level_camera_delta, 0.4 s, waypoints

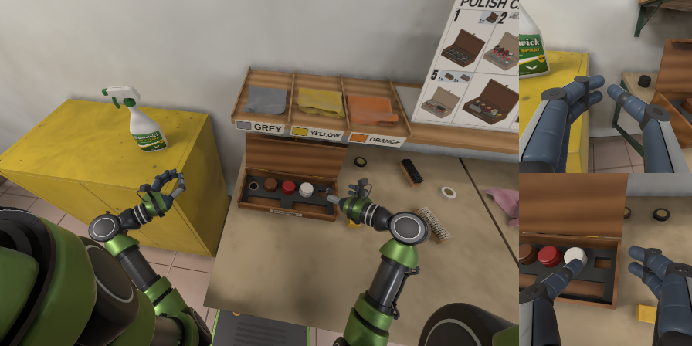R 275 586 360, -2 58 82, 100 0 3, 58, tips 0 -38 145, 12 37 147, -12 37 147. L -276 566 405, 28 9 96, 96 0 -28, 4, tips 0 11 145, 12 -10 146, -12 -10 147. Base. Camera 1531, 0 80 59, 100 -1 0

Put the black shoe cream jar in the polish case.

R504501498500500500500t500500500i500501500m500500500 L504498498500500500501t500500500i500499500m500500500 B500498500
